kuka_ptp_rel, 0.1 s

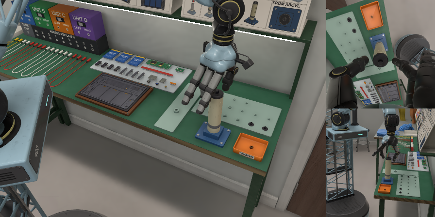R joints -38 39 -38 103 29 50 135, 703 116 202, -3 -2 -100, -85 -52 4, 65, tips 0 -46 176, 30 114 166, 0 43 178, -30 114 166. Torso joints 605. Base. Camera 435 -570 773, 10 74 -66, 98 -18 -6

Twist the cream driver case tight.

PTP_REL {A1 -0.60, A2 -1.49, A3 -0.87, A4 -0.25, A5 -1.12, A6 1.56, A7 0.65}
GRIP(84.6)
SET_thumb({thumb_x 0.0, thumb_y -3.2, thumb_z 0.0})
SET_index({index_x 0.0, index_y 1.5, index_z -1.6})
SET_middle({middle_x 0.0, middle_y 3.1, middle_z 0.0})
SET_ring({ring_x 0.0, ring_y 1.5, ring_z -1.6})
